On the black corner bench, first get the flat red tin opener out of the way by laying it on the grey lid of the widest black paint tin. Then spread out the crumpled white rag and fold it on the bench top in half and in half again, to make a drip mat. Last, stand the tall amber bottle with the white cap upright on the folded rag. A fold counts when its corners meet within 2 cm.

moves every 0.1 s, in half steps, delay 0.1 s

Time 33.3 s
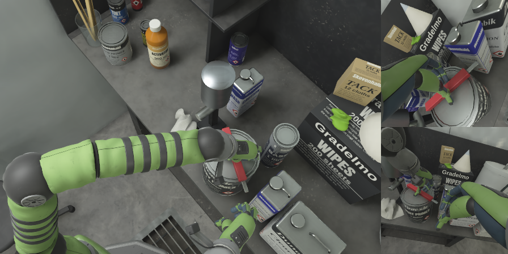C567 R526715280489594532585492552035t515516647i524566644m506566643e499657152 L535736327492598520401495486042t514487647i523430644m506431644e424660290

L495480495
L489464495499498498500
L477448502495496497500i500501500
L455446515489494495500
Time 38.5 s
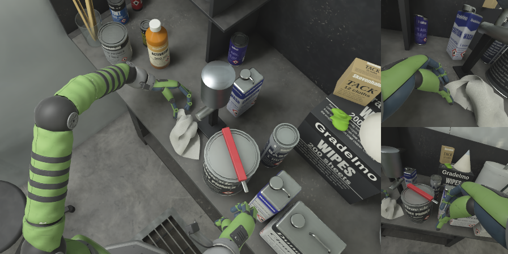C567 R526715280489594531585492552035t515516647i524566644m506566643e499657152 L493786388542571443419501441040t514487647i523433644m506433642e417692338

L500512494t500496500i500506500m500503501
Lt500495500i500506500m499503501
Lt500495500i500506500
Lt500495500i500506500m499503502
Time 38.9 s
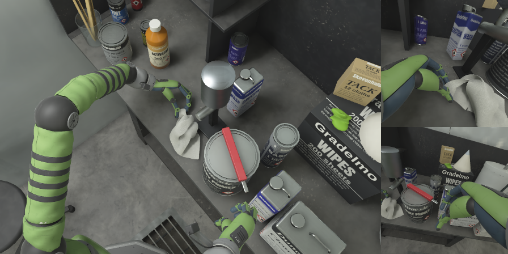C567 R526715280489594532585492552035t515516647i524566644m506566643e499657152 L493786388543571443419502441027t515480647i523442644m507435642e417692339

Lt500495500i500506500
Lt500495500i500506500
Lt500495500i500506500m499504501
Lt500495500i500506500
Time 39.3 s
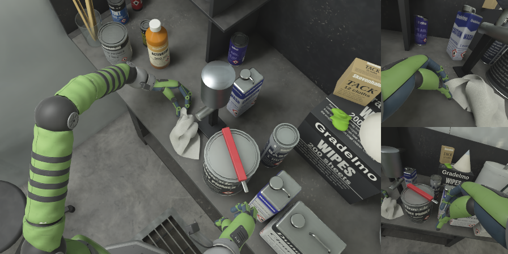C567 R526716280489594531585492552035t515516647i524566644m506566643e499657152 L493786389543571443419502441018t515475647i524448644m507436643e417692339

Lt500496500i500506500
Lt500496500i500506500m499504501
Lt500496499i500506499
Li499505499
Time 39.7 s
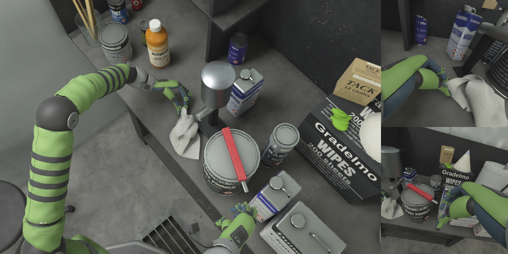C567 R526715280489594531585492552035t515516647i524566644m506566643e499657152 L493786388543571443419502441010t515471647i524455645m507437643e417692339

Lt500496499m499499501
Lt500499500i499503499
L496510493t501493500i498507497m499502500
L497504495t501488499i497510495m499504500
L497500495t502484499i496511495m499505500
Le511500497
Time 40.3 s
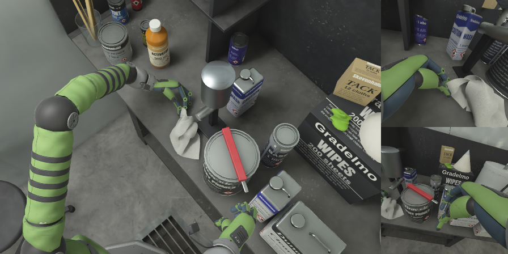C567 R526715280489594532585492552035t515516647i524566644m506566643e499657152 L493786388542571443419502441007t514469646i524456645m507436642e417692338

Lt502485499i496512495m499505500
Lt502485499
L499502498
hold
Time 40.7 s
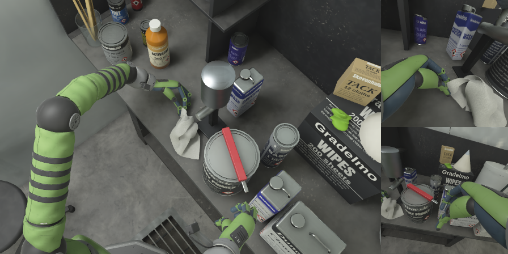C567 R526715280489594531585492552035t515516647i524566644m506566643e499658152 L493786388542570443419501442004t513467646i525457645m506439643e418692338

hold
Lm500503499
Le488504505
Le470506511
Le457508516
Le454510517
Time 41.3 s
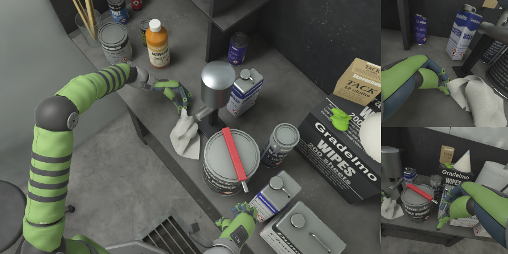C567 R526715280489594531585492552035t515516647i524566644m506566643e499658152 L493786388542570443419501442003t513467646i526457645m506440642e416692339

Le454514517
Le455516515
Le455518515
Le457518516
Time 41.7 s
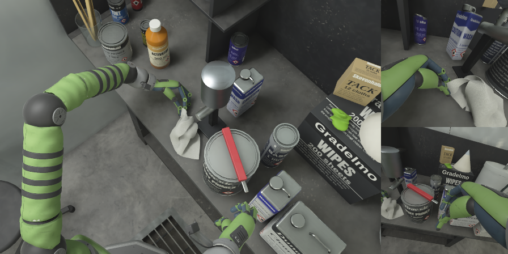C567 R526716280489594531585492552035t515516647i524566644m506566643e499657152 L493786388542571443419501442003t513467646i526457645m506440642e407694342

Le457520516
Le457522516
Le459524515
Le459526515
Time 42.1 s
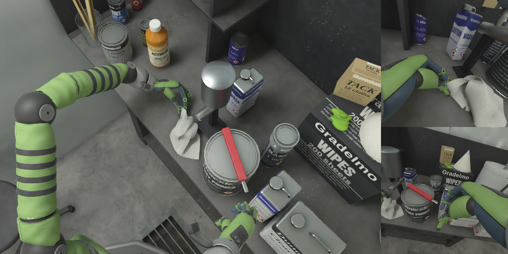C567 R526715280489594532585492552035t515516647i524566644m506566643e499657152 L493786388542571443419501442003t513467646i526457645m506440642e399697344

Le461528515
Le461528515
Le464530514
Le464532514
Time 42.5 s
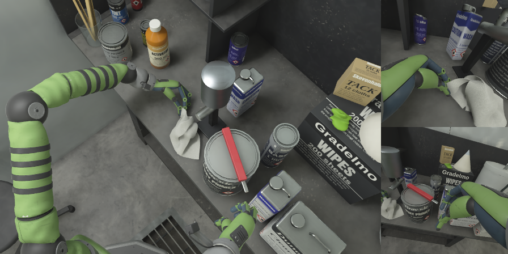C567 R526715280489594532585492552035t515516647i524566644m506566643e499657152 L493786388542571443419500442003t513467646i526457645m506440642e392702347

Le464534514
Le466534514
Le468536513
Le468536511
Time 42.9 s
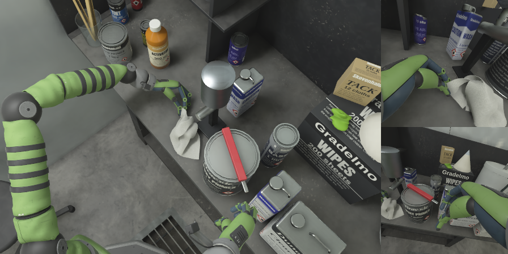C567 R526715280489594532585492552035t515516647i524566644m506566643e499657152 L493786388542571443419500442003t513467646i526457645m506440642e385707349

Le470538511
R498498500 L493492496e474524506
R495500503502502500500 L487476495e478502497
R490500508504502501500 L482452491
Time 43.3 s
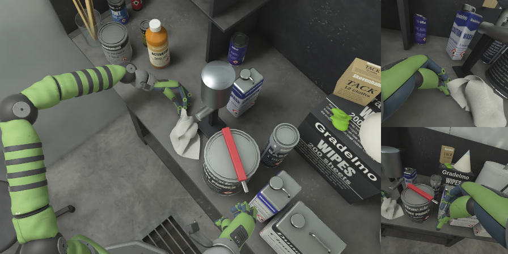C567 R526715280489594531585492552035t515516647i524566644m506566643e499657152 L493786388541571443419500442003t513467646i526457645m506440643e380713351

R487502511508502502500 L477432492t502490500i495508496m500501500
R481504520511504505500 L471416491500490500500t502494500i496506497
R473506532515506508500 L465406493500474500500
R462510544520510509500 L462396495500458500500m500501500
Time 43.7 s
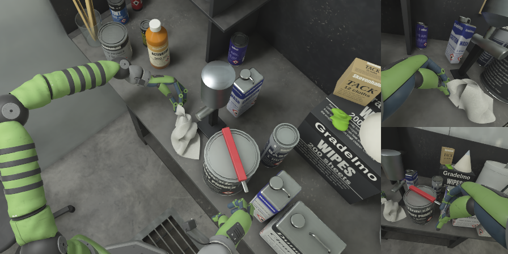C567 R524716283489593536586491550035t515516647i524566644m506566643e499657154 L489775387543571443420500440004t512467646i524456645m506440643e376706346

R456512553524512510500 L463390499500446500500
R453514556528512511500 L465386499498440500500
R452516558528512511500 L465388499500438500500
R452518558528512511500 L468392498500438500500t503493499i498508496
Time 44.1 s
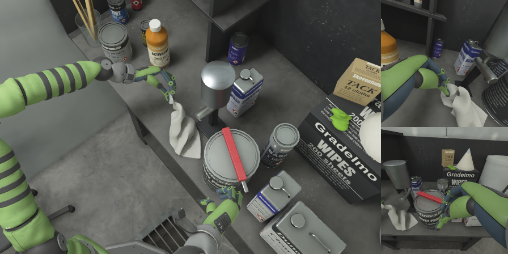C567 R515718295485585551590490542035t515516647i524566644m506566643e499656162 L482753388560570463447500415004t512467646i524456645m506440643e370679323

R452522558528512511500 L468398496500438502500i498507497
R453522556526510511500 L470412497500438502500t503492499i497508496
R455526555524510510500 L475428494500440500500t503489500m500502499
R456526553522510510500 L479440493500444500500t503487499i496510495m500503499e575444383
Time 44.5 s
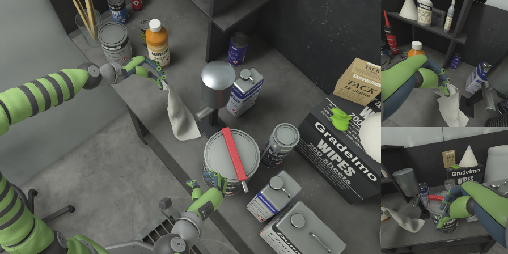C567 R507721306484575564593490535035t515516647i524566644m506566643e499655169 L477737390569571486481499402004t513467646i524457645m506440643e378664303

R458528553520510509500 L482446491502446500500t503486499i496511495e598452382
R458526551520508509500 L482452491500446502500t503484499i496512494m500503499e625460379
R468522537515506506500e504506557 L490464489500458502500
R478516523511504505500e525512541 L494478492500474500500
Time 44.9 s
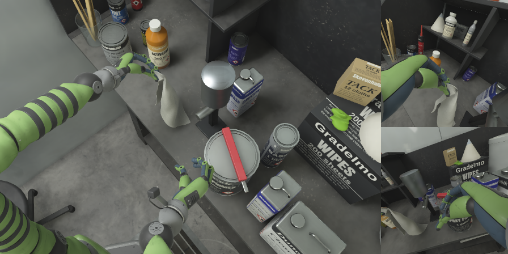C567 R498727319484564575596492527035t515516647i524566644m506566643e498656185 L473725391569571514521500402003t512466646i524457645m507441643e400654276

R488508514508504502500e542516529 L495484497500484500500t503487499i496510495
R486512513e558524533 L493484496500486500500t503492499i497508496m499501499
R484516513e574534541 L495484497501486502500t503493500i497507497m499500500
R489510512503502503500e593544542 L495486495501486502500t503493500e538502472
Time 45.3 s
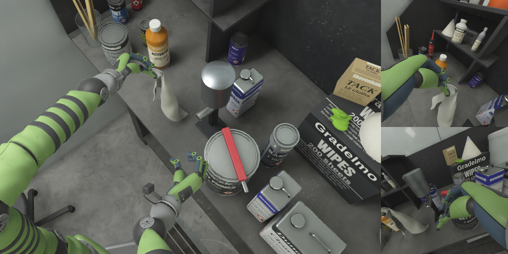C567 R495729322485561578596492525035t515516647i524566644m506566643e504659189 L472723391567571521531499405003t512467646i524457645m506441643e406653271

R494498509507502504500e592548536 L497486497500488500500e535502476
R492496506507502504500e576546534 L495486495500488500500e535504476
R488500507508502502500e559542535 L495486497500488500500
R486508513508502502500e558550548 L493484496500484500500
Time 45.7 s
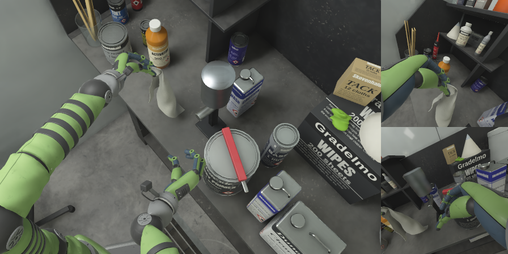C567 R494730325485558580597493523035t515516647i524566644m506566643e520667196 L471721391565571527539500408004t513467646i524456646m506440643e414654265

R480514522509502504500e577578573 L493478496500476500500e572516458
R476520531513504505500e586606594 L491470494502468500500e594524447
R473522534515506508500e577622606 L491466494500464500500e604534446
R467526541516508508500e556632613 L491464494500456500500t503492500i498508496e623550446
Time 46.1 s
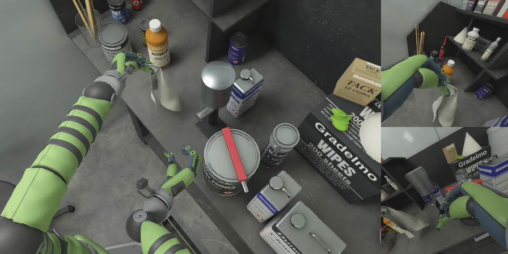C567 R491732329486553583598493521035t515516647i524566644m506566643e534680208 L470717391560571536552500414004t513467646i524456646m506440643e426656258

R459532547517508506500e534640618 L493466494500446502500e644570452
R456540553517508506500e514640617 L496468493500438502500t503491499i497509495m500502499
R453544554517506506500e496634608 L498470493500436502500t502489499
R451544554517506506500e482626597 L498470493500436500500t502488499i496510495
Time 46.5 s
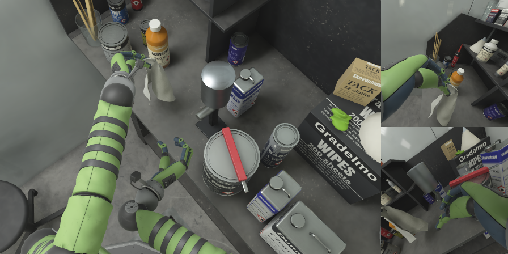C567 R485737338488544589599496515035t515516647i524566644m506566643e542705229 L468711391545571554577500436003t513466646i525456645m506440643e450668248

R454544552517506506500e473618584 L499472496502436500500t503486499i496511495m500503499
R459538547515506506500e468602568 L499476496500444502500t503485499i496512494e583578537
R467532539513504505500e471582550 L500480498500454502500e547546541
R478518523510502502500e480552530 L497484497500470500500m500503499e519518530
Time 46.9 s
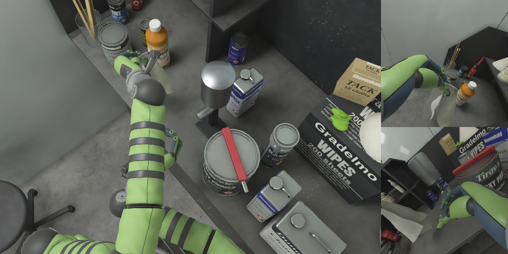C567 R477745348490535593599499511035t515516647i524566644m506566643e537727246 L467706391520571568596500471002t513465646i525456645m506441643e473686251

R488508507 Lt503488499i495511495
R496500499 Lt503493499i496508496m500500501
R499500498500500500500 Lt503496500i497507497m500498501
Lt504495500
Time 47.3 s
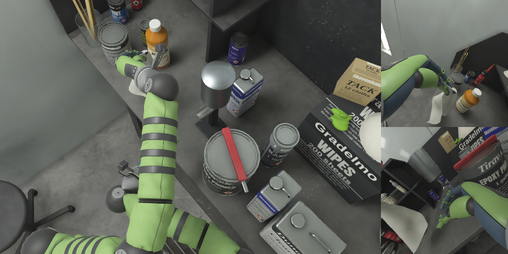C567 R474747352491531595600500510035t515516647i524566644m506566643e535734250 L466704391511571570599500484000t511464645i524456645m506443642e475688254

R499498498 Lm500499500
hold
hold
R499496496
